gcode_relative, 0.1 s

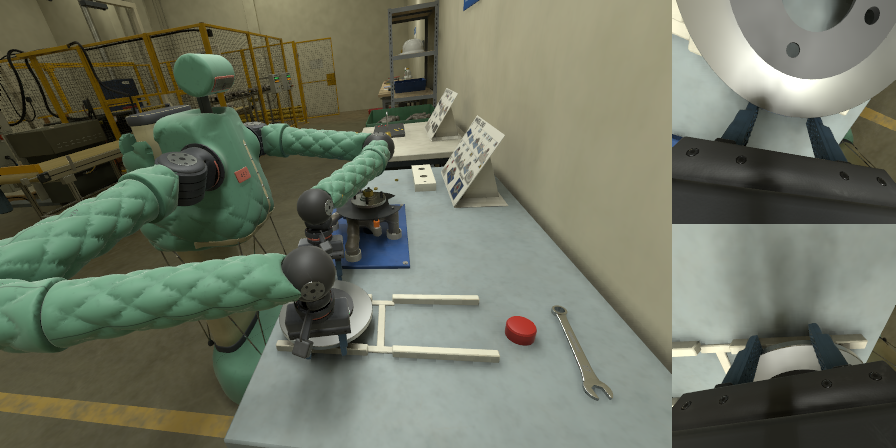R 560 -579 44, -3 12 -99, -97 -24 0, 60. L 508 -360 39, 3 -11 -99, -97 -22 0, 60. Base. Camera 729 -973 535, -24 86 -45, 97 21 -12

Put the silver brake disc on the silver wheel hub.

T1 G91 G1 X0.0 Y0.0 Z0.0 A0.0 B0.0 C0.0 S59.7
T2 G91 G1 X0.2 Y0.3 Z0.3 A0.0 B0.0 C0.0 S59.7
